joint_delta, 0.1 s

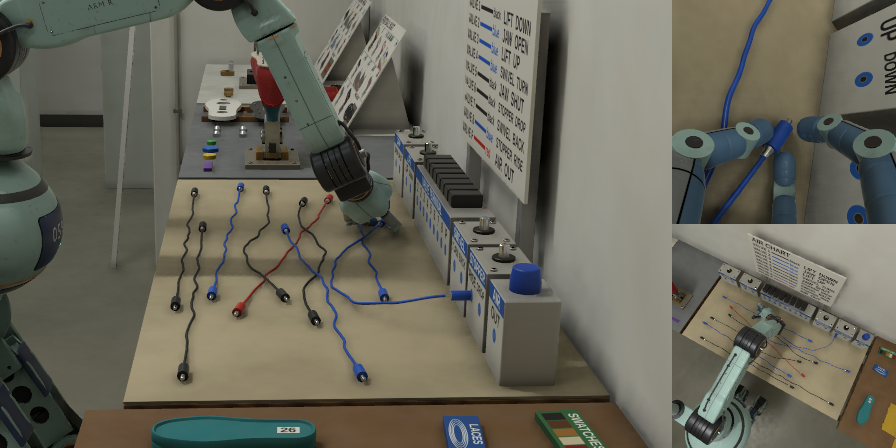R joints 1 60 86 -85 -49 92, 617 173 799, 37 74 -56, 90 -14 42, 22, tips 0 -18 146, 18 10 146, -17 10 146. Torso joints 280. Base. Camera 401 -1763 1344, 7 96 -28, 100 -6 2

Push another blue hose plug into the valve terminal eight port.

R499502499503502496491t500504500i494497500m503497500 B500500500
